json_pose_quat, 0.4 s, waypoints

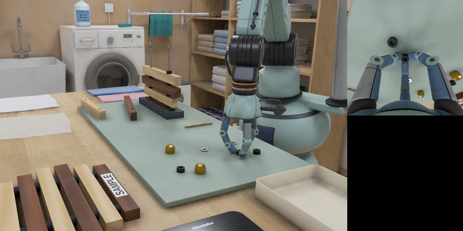R 395 221 30, 0 0 -100, 100 0 0, 17, tips 0 -16 147, 14 9 146, -14 8 146. Base. Camera 1039 795 363, -58 -77 -28, -80 60 1
{"arm": {"position": [0.395, 0.221, 0.030], "rotation": [0.001, -0.707, -0.708, 0.001], "gripper": 0.017, "thumb": [0.000, -0.016, 0.147], "index": [0.014, 0.009, 0.146], "middle": [-0.014, 0.008, 0.146]}, "base": [0.000, 0.000, 0.000]}

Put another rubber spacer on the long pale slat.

{"arm": {"position": [0.396, 0.219, 0.061], "rotation": [0.001, -0.709, -0.705, 0.000], "gripper": 0.000, "thumb": [0.000, -0.010, 0.144], "index": [0.006, 0.004, 0.142], "middle": [-0.006, 0.003, 0.142]}}
